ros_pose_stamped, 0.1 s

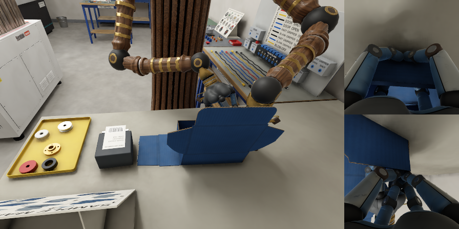R 588 153 88, 57 48 -67, -9 85 53, 7, tips 0 -5 177, 0 12 178, -7 21 187, -12 7 184. L 662 160 18, -7 0 -100, 71 71 -4, 11, tips 0 17 171, 13 5 169, -3 -13 169, -14 -2 170. Base. Camera 1075 -183 549, -76 12 -64, 11 99 6
right_pose: {position: {x: 0.5877, y: 0.1526, z: 0.0878}, orientation: {x: 0.043, y: 0.913, z: 0.274, w: 0.298}}
right_gripper: {position: 0.0072}
right_thumb: {thumb_x: 0.0000, thumb_y: -0.0054, thumb_z: 0.1769}
right_index: {index_x: -0.0002, index_y: 0.0115, index_z: 0.1777}
right_middle: {middle_x: -0.0074, middle_y: 0.0214, middle_z: 0.1872}
right_ring: {ring_x: -0.0125, ring_y: 0.0073, ring_z: 0.1845}
left_pose: {position: {x: 0.6618, y: 0.1598, z: 0.0184}, orientation: {x: -0.383, y: -0.923, z: 0.011, w: 0.031}}
left_gripper: {position: 0.0111}
left_thumb: {thumb_x: 0.0000, thumb_y: 0.0175, thumb_z: 0.1711}
left_index: {index_x: 0.0130, index_y: 0.0052, index_z: 0.1688}
left_middle: {middle_x: -0.0025, middle_y: -0.0132, middle_z: 0.1694}
left_ring: {ring_x: -0.0136, ring_y: -0.0025, ring_z: 0.1697}
base: {forward: 0.0000, left: 0.0000, turn_left: 0.000}

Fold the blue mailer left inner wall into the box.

right_pose: {position: {x: 0.5913, y: 0.1512, z: 0.0695}, orientation: {x: 0.045, y: 0.923, z: 0.257, w: 0.283}}
right_gripper: {position: 0.0000}
right_thumb: {thumb_x: 0.0000, thumb_y: -0.0054, thumb_z: 0.1759}
right_index: {index_x: -0.0002, index_y: 0.0065, index_z: 0.1767}
right_middle: {middle_x: -0.0024, middle_y: -0.0016, middle_z: 0.1772}
right_ring: {ring_x: 0.0025, ring_y: 0.0033, ring_z: 0.1775}
left_pose: {position: {x: 0.6624, y: 0.1605, z: 0.0127}, orientation: {x: -0.384, y: -0.923, z: 0.012, w: 0.033}}
left_gripper: {position: 0.0000}
left_thumb: {thumb_x: 0.0000, thumb_y: 0.0118, thumb_z: 0.1682}
left_index: {index_x: 0.0050, index_y: -0.0002, index_z: 0.1647}
left_middle: {middle_x: -0.0005, middle_y: -0.0031, middle_z: 0.1634}
left_ring: {ring_x: -0.0028, ring_y: 0.0003, ring_z: 0.1632}
base: {forward: -0.0001, left: -0.0001, turn_left: 0.000}
